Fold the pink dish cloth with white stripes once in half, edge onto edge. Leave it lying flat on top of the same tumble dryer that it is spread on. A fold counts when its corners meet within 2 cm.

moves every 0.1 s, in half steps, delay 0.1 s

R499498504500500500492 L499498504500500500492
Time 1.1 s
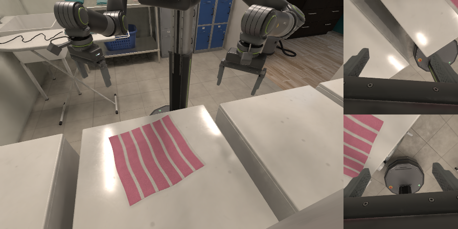C546 R426593384500600500412500548110e435563452 L553593373500600500412500547110e604553424

R500496500500498500500 L493498493498500503500
R501492496497494500483 L483498473494500508483
R503488490496490499500 L469496450489502512500
R503486485496488499483 L459496433487502515476
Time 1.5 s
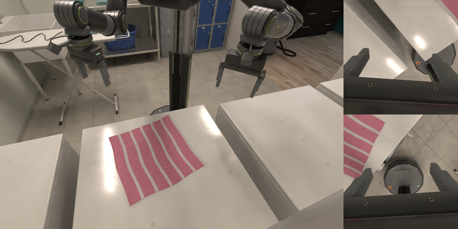C546 R427592383500600499411500545095e435562452 L551593368496600497412497548102e602554423

R505484484497486500500 L454494427485502517500
R505482484497484500492 L451492425484504515491
R506480482496484499500 L450490426484504515500
R506480485496486499491 L446488428484504515492
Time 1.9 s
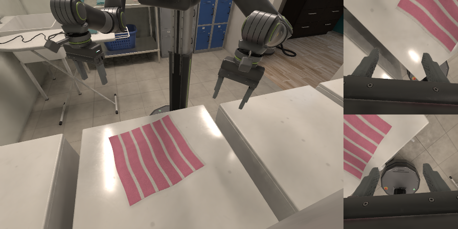C546 R428588377500600496406501533077e434558449 L539592349482597486414491551076e589560415

R506480485494486501500 L445486430482506514500
R506480485494484501492 L442484430483506513491
R506480485494484501500 L439484434483506513500
R505480484496484499491 L435482436483508513492
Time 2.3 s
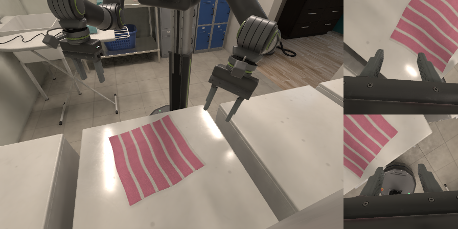C546 R429584373500600493402502522060e434554446 L526590334471593476418488556059e576563407

R506480485496484499500 L433480439485508511500
R506478485494484501492 L431478442486508509492
R508478486494484501500 L430478447484510508500
R508478486494486501492 L426476452484510508491
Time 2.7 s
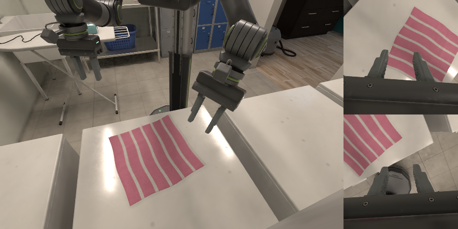C546 R431580368501599489400502509043e433550444 L511586320462587470423488563043e562562400

R508478486494486501500 L424474455485510507500
R507480487494484501491 L422472458484510505492
R505480489496486499500 L420470464485512504500
R507478487497486500500 L419470468486512502500
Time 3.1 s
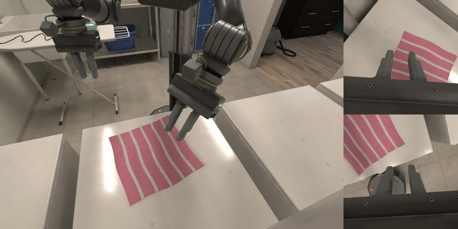C546 R432576364502599486400502498026e433546442 L493580310455582464430492571026e547559394

R507478487496486502500 L418470473486512502500
R507480490494486501500 L419470478486512502500
R506482495494488501500 L432472485487510501500
R504486498497492500500 L450478494491508499500
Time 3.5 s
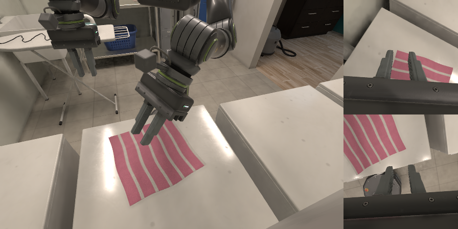C546 R434572361502599484401501489026e433542440 L477575305451578461436497577026e536554391

R503492500 L471486499494506501500
R500496503500498500500 L489492502
hold
hold
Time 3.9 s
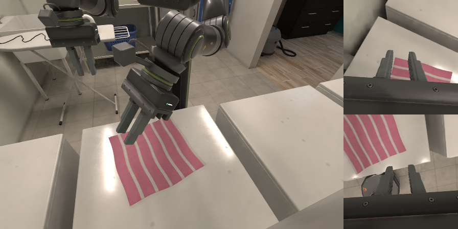C546 R434571360503599483401500486026e433540440 L472573304449577460439500579026e530552390

hold
hold
hold
R499496509 L497496508
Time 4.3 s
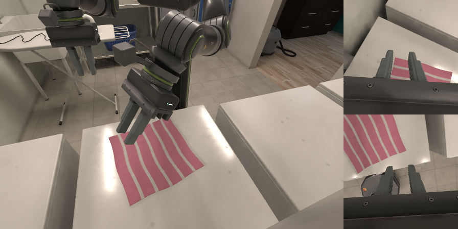C546 R434571360503599483401500486026e433541440 L472573304449576460438500579026e530552390

R499496512 L499496509
L500496507
hold
hold
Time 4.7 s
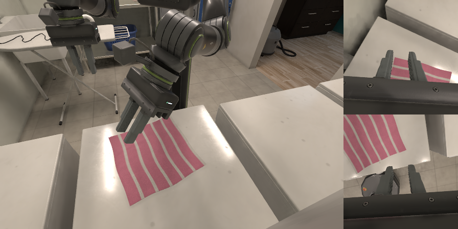C546 R434571361503599483401500486026e433541440 L472573304449576460438500579026e530552390

hold
R499500504 L499498504
R499506504e497498498 L499504504e492500497
R498516506e497510498 L499514504e492510497
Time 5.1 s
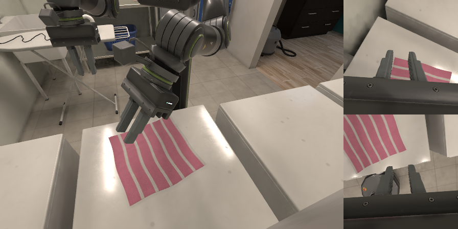C546 R434571361503599483401500486026e433541440 L472573304449576460438500579026e530552390

R498524506e497518498 L499524504e492518497
R499532504e498524496 L499532504e492526497
R499540504e498532496 L499540504e492534497
R499548504e497538498 L499548504e492538497
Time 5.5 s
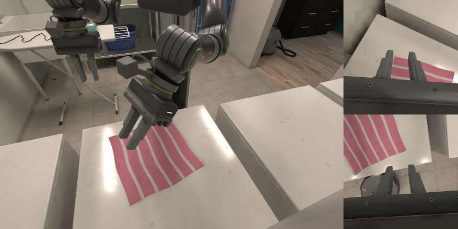C546 R434578361503599483401500486026e433547440 L472580304449576460438500579026e530558390

R499552504e498538499 L499550504e491538499
R499546504e498534499 L499544504e492536497
R500538507e498532496 L499536504e492534497
R500536507e498532496 L499536504e492532497
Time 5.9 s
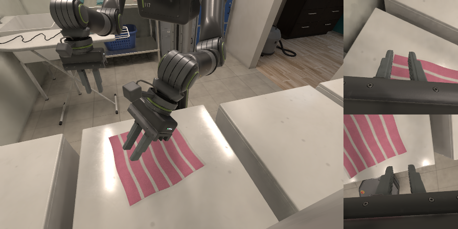C546 R434590361503599483401500486026e433560440 L472592304449576460438500579026e530570391

R499536504e498530496 L501534506e492532497
R499538504e496530495 L499536504e492532497
R499540504e497532498 L499540504e492534497
R499538504e497532498 L499538504e492532497
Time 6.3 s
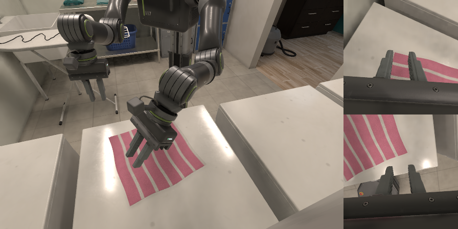C546 R434599361503599483401500486026e433569440 L472601304449576460438500579026e530579391

R499534504e498530496 L499534504e494532495
R499536504e498532496 L499534504e494532495
R499540504e497534498 L499538504e492534497
R499542504e497534498 L499540504e492534497
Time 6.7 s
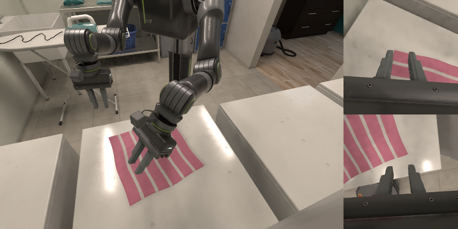C546 R434608361503599483401500486026e433577440 L472610304449576460438500579026e530588391

R499542504e497534498 L499540504e492534497
R498540506e497534498 L499540504e492534497
R498538506e497532498 L500538503e492534497
R499534504e498532496 L500536503e494532495
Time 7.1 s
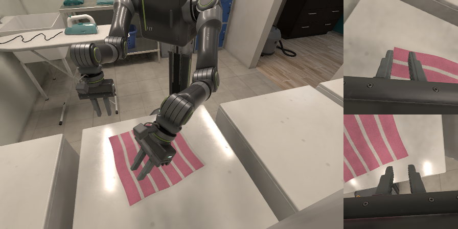C546 R434616361503599483401500486026e433585440 L472618304449576460438500579026e530595391

R499538504e498534496 L499538504e492536497
R499542504e498534496 L499540504e494536498
R499540504e497532498 L499538504e494534498
R499538504e498532496 L499536504e494532498
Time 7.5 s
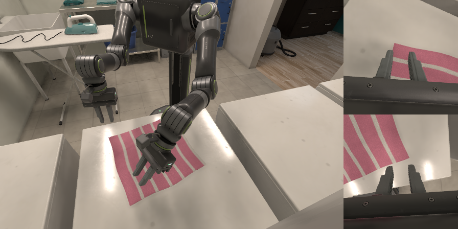C546 R434626361503599483401500486026e433596440 L472628304449576460438500579026e530606391

R499534504e498530496 L499532504e494532495
R499526504e496528495 L499526504e494530495
R499516504e496518495 L500516503e494520495
R500508503 L500506503
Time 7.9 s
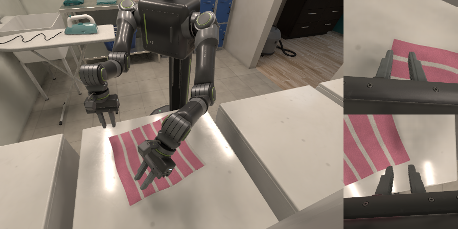C546 R434633361503599483401500486026e433603440 L472635304449576460438500579026e530614390

hold
L501498506
hold
hold
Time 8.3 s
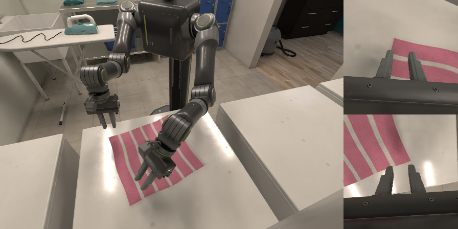C546 R434633361503599483401500486026e433603440 L472635305449576460438500579026e530614390

L497500500
R500508500 L489508492
R500520493 L479516482
R501534488 L470526476
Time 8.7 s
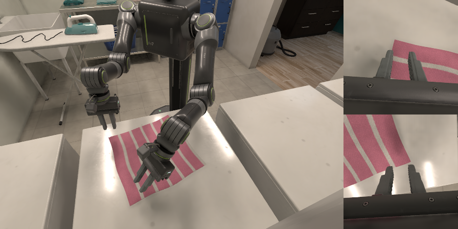C546 R434635360503599483401500486026e433602440 L470637302449576460438500579026e527612389

R501540488497500500500 L470532473
R502540494 L479532482
R503538500 L487528493
R502530501 L497524500
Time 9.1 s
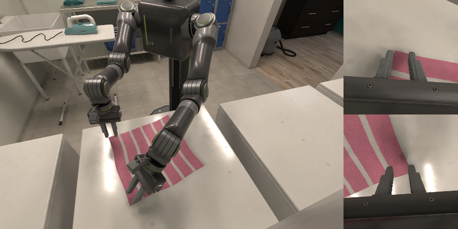C546 R435643357502598483401500486026e434603440 L465644297449577461439500579026e521606388

R500524503500500500500 L499516504
R499518504 L500514507
R500514507 L500510507
R500508507 L501510508501500498500
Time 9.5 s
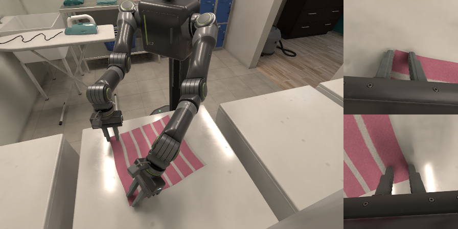C546 R435649357502598482401500486026e434603440 L464647297449576460438500579026e519605388

R501508506500500500490 L500510507502500497490
R504508505501500498490 L497510510501500498490
R505508506501500498490 L496510512501500498490
R508508506 L495510514
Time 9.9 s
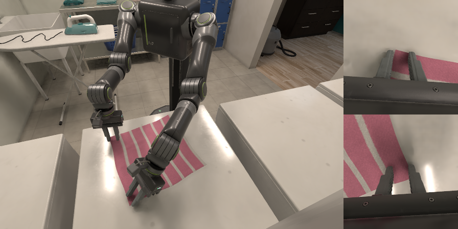C546 R435649357502598482401500486022e434603440 L464647297449576459438501579025e519604388

R510508507502500501492 L497510515503500500491
R511508508503500500492 L494510515503500500492
R510508507501500498500 L494510515501500498492
R507508507501500498495 L496510512501500498492
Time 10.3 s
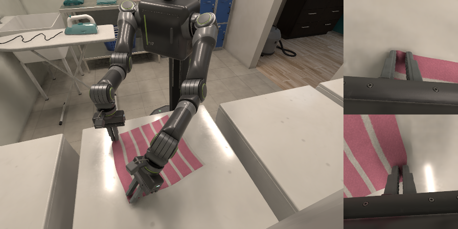C546 R437649357502598482401499486006e435603440 L463647298449576460438501579015e519607388

hold
R501508506 L503510507504500498495
hold
hold
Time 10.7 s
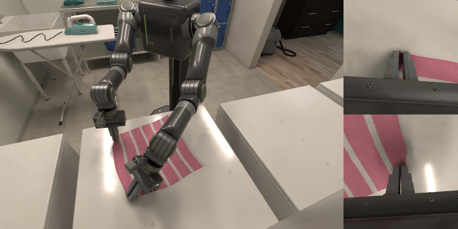C546 R438649357502598482401499486002e436603440 L462647299449576460438501579007e519608389

hold
hold
hold
hold
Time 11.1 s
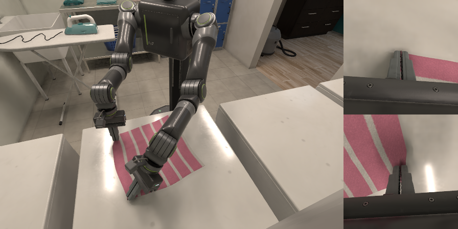C546 R438649357502598482401500486002e436603440 L463647299449576460438501579002e519607389

R499492504499498494500 L501494506500498493500
R499474502497498490500 L501474506499494487500
R494448498495496489500 L500440503497490483500
R491426496494492491500 L506414502496488482500
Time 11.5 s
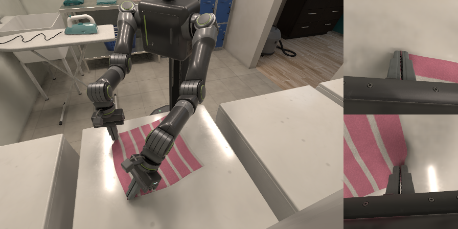C546 R437645356507598481401504485002e435604440 L463644299456579458436505577002e518608389

R482414487495488496500 L513402499497488490500
R479410478495486504500 L516400495502486501500
R475410470489484509500 L517404490505486506500
R473412466481484513500 L517406490507486507500
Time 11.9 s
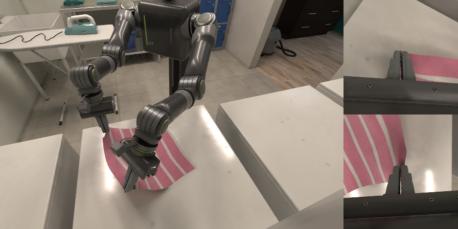C546 R433624350508597476404502474002e429588436 L466621297464581454428507569002e517597385

R470416466477486515500 L513412492507486507500
R472418467474488516500 L509414491504486508500
R472414467475490517500 L505414489503488507500
R473410466477490518500 L503410490501490508500
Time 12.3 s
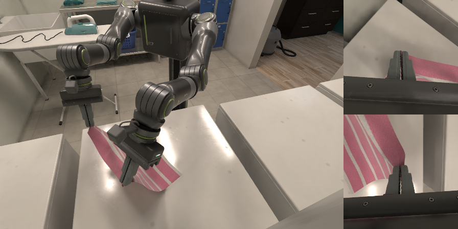C546 R426606342500592460407485466002e427578434 L468602293464581454421500562002e516583382

R476408468475492517500 L500408490496490509500
R478408472473492513500 L498408489492490511500
R480410476474492506500 L497410490492492511500
R485416484476492500500 L498414496491494509500
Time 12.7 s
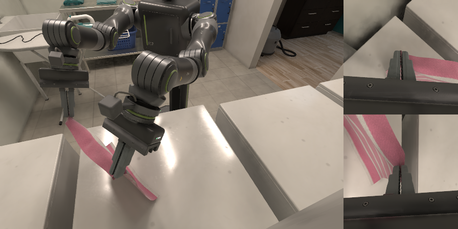C546 R421586334494582444412470464002e426567434 L468582289460576448417495556002e515568382

R494430495482494497500 L500428503494496505500
R504448505491496496500 L507448507
R513474517499498494500 L517474517506500499500
R520498527507498493500 L523498529511500495500
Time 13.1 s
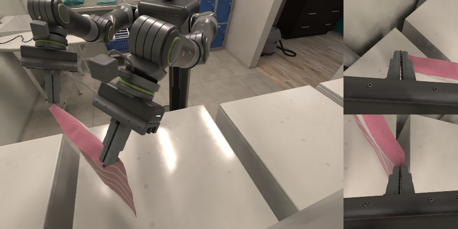C546 R422574333499578437412470464002e424563434 L469570290460575447417494555002e515559382

R525518533516496492500 L526518536516500492500
R529530538521496491500 L528532540520500490500
R529538541523496489500 L528540543524502488500
R530542544524496488500 L530544544522502486500
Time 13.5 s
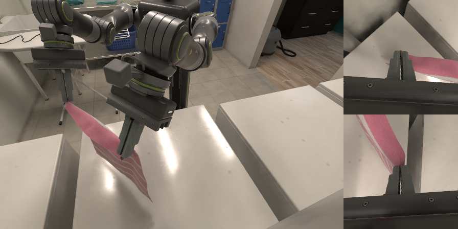C546 R427579339505585447411479459002e425564434 L474575296465583456416493554002e517563381

R532546545524494488500 L533546543518502489500
R532548545524494488500 L534548545515500493500
R531546542525496489500 L534550542
R531546542525496489500 L532550541503500500500
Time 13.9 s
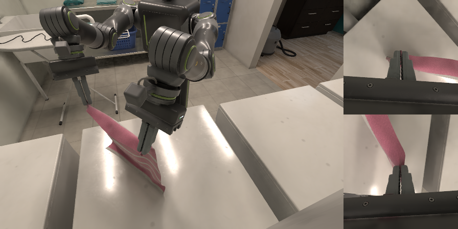C546 R434589347515592463412496453002e426570434 L482586304471590467416492554002e521572380

R533548546521496488500 L533550543
R533550546517496487500 L532550545
R533550543507496483500 L532550545
R533546543495498479500 L531548542
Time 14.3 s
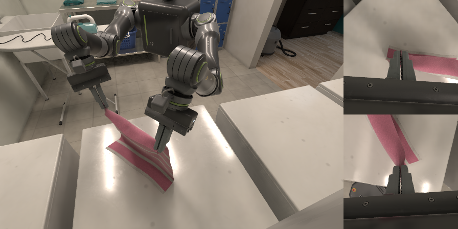C546 R443601356527594477414513451002e427583435 L490599314471590468416492554002e534595382

R531544542489498477500 L531544540
R529540541489498475500 L529542538
R532542541493498475500 L532544541
R532544541498498479500 L532544541
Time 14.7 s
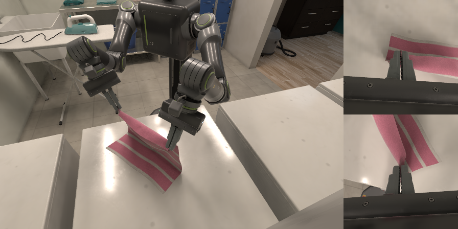C546 R450611365543585470417524449002e429606441 L497609322471590468416492554002e545606386

R527536534501496486500 L528538533
R518524526501498491500 L520526524
R507512515 L508512516
hold
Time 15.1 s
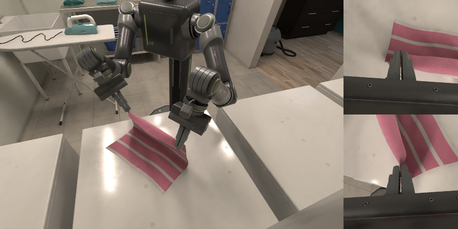C546 R454617369549582471420530448002e431614445 L502615326470590468416492554002e551612390

hold
R500498503
hold
hold
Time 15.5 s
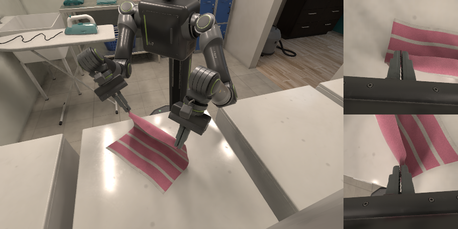C546 R454617370550582471420530448002e432614445 L502615327470590468416492554002e552612390

R500498503 L502498501
R502498501
hold
hold
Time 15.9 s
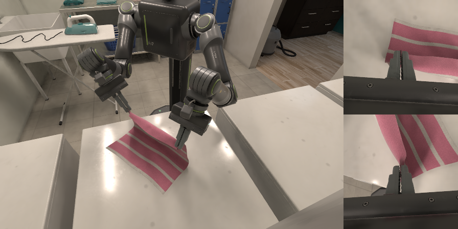C546 R455617369550582471420530448002e432614445 L502615326470590468416492554002e552612390

hold
hold
hold
hold
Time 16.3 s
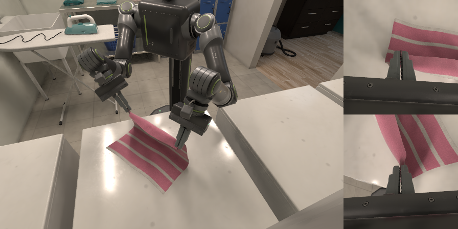C546 R455617369549582471420530448002e432614445 L502615326471590468416492554002e552612390

R491508491504498505500 L495508496504500498500
R481520479506496512500 L493520490507498497500
R472530470507496517500 L487532483509496494500
R470536463508498523500 L484540478513496489500
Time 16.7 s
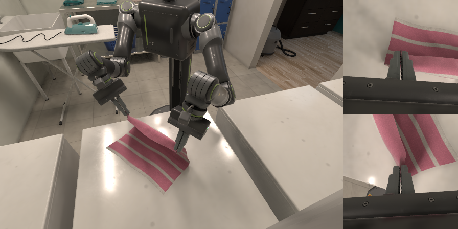C546 R451622365544587476419526447002e430609442 L501620324473592472415491552002e548612389

R468542459508496523500 L480546473512494484500
R467548461504496518500 L476554468509492481500
R467552464495496514500 L471558464505492484500
R472552467487496511500 L471556462499492487500
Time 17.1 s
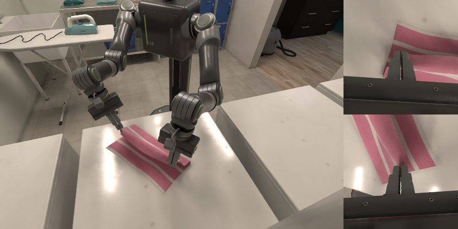C546 R445631356533593481418518446002e430599439 L496631317484596479413497548002e537611388

R477546474483500510500 L475548467497494493500
R480536480479502509500 L478538472497496498500
R485532484479500509500 L482532477497496500500
R488530486485500507500 L485530479
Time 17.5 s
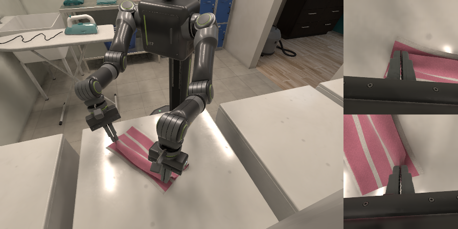C546 R440642349525591468417503444002e429603440 L490642309490597478410501545002e525606387

R491528489492500504500 L486530482
R490526493 L489528487
R493514500 L494514495
hold
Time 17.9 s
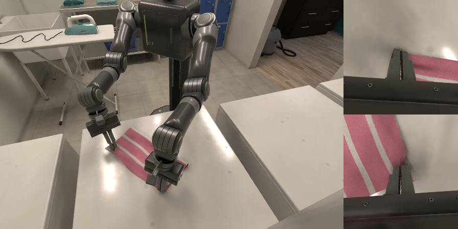C546 R438647347523591465417500444002e429602440 L488647305489597477410501544002e521602386

L501506506
R499502504
hold
L501504506500498500500
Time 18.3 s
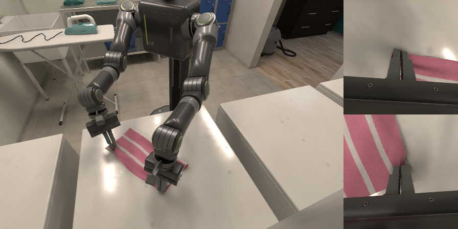C546 R438647347523591465417500444002e429602440 L488648305489597477410501544002e521602386

hold
hold
hold
R498500503500500500512 L502506504500500500512
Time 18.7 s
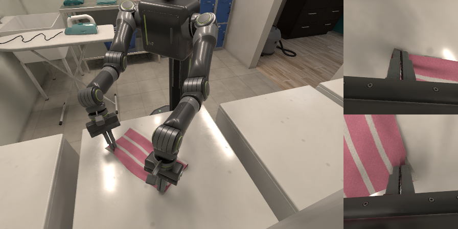C546 R438647347523591465417500444002e429601439 L488647305489597476410501544002e521603386

R496500502500500500520 L503506502500500500520
R493498503 L506504502
R493500503500500500526 L509504501502500501526
R494498501 L509500501
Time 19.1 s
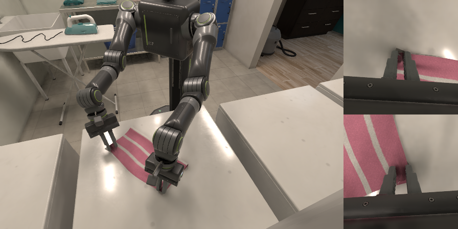C546 R437648346523591465417500444028e429600439 L489648305489597477410500544025e522602386

R493498500 L508500503500500500500
R492498501 L510500503
R492494504 L510496503
R496480505 L508482503
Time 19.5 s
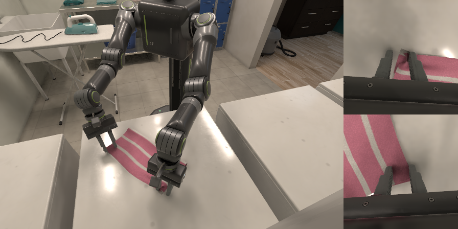C546 R435648345523591465417500444028e428596438 L490648304489597477410500544028e522602386

R499462509502500501540 L504464505501500498540
R495442516502500501540 L502442511501500498540
R490430525500500500540 L504428518500500500540
R484428533500500500540 L508428523500500500540
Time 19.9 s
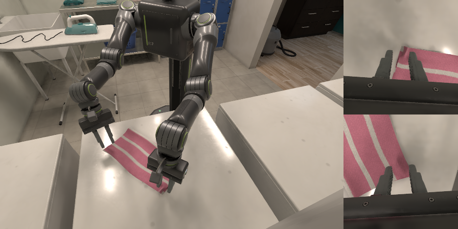C546 R434638346523591466417500444028e427596438 L491639305489597478410500544028e523600385

R481432536500500500540 L510432524500500500540
R481446533501500498540 L508444523500500500540
R483460527501500498540 L506458519500500500540
R490478517500500500540 L503478512500500500538
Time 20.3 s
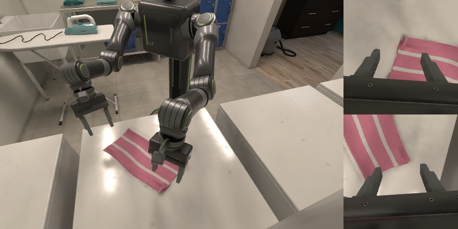C546 R430625352523591466417500444068e424601440 L493626309489597477410500544079e527600384

R496494509500500500540 L503492507
R499500504500500500535
hold
hold
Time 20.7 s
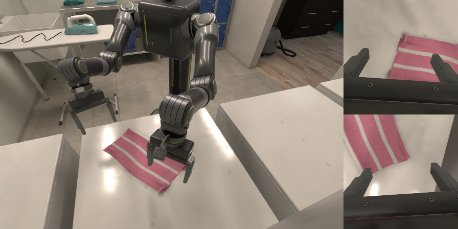C546 R430624353523591466417500444110e423601440 L494624310489597477410500544110e528600384

hold
hold
hold
L498498503
